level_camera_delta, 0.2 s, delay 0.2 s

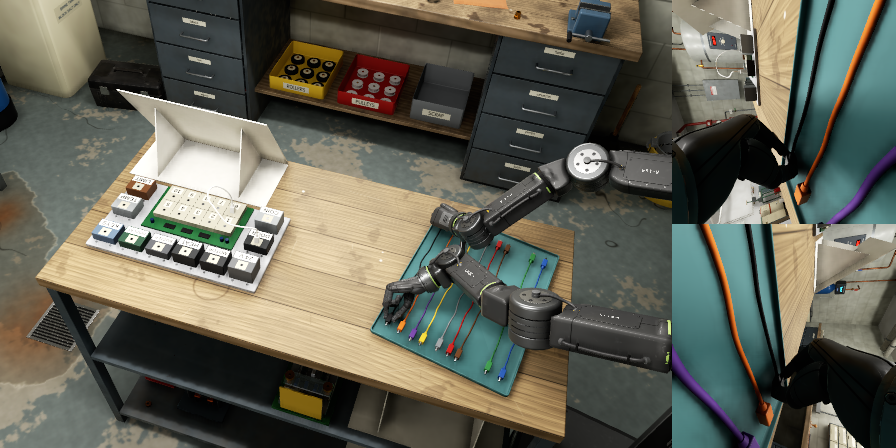R 357 1199 1102, 33 71 63, -88 0 47, 0, tips 12 32 104, 13 51 105, 6 37 54, -8 33 49, -18 34 44. L 185 1198 792, -33 70 -63, 89 0 -46, 1, tips 13 -29 104, 14 -48 106, 6 -37 53, -8 -34 49, -18 -34 44. Base. Camera 1214, 3 74 67, 100 -5 0

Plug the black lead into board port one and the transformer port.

R498488498492500504500t502513495i503485495m500500499r500501499l500500500 L501490502507500496499t502486495i502515493m500500499r500500499l500500500 B500500500
